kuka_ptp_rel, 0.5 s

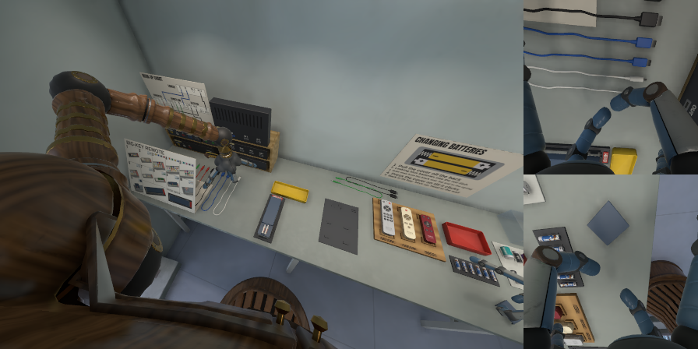R joints 98 91 -120 88 97 -57 -142, 423 -778 80, 7 7 -100, -63 78 1, 51, tips 0 -35 165, 146 0 157, 0 36 165, -146 0 157. L joints 57 98 -128 108 87 -52 -81, 594 381 79, -1 0 -100, 64 77 0, 7, tips 0 13 163, 146 0 158, 0 -13 163, -146 0 158. Torso joints 405. Base. Head 20 52. Camera 106 24 843, 58 21 -79, 34 -94 0

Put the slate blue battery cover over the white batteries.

R: PTP_REL {A1 -3.17, A2 -5.67, A3 1.57, A4 -16.02, A5 3.35, A6 -1.96, A7 -10.21}
R: GRIP(51.4)
L: PTP_REL {A1 0.25, A2 0.45, A3 0.31, A4 0.36, A5 0.39, A6 -0.15, A7 -0.16}
L: GRIP(6.9)
SET_torso({t1 -5.0})
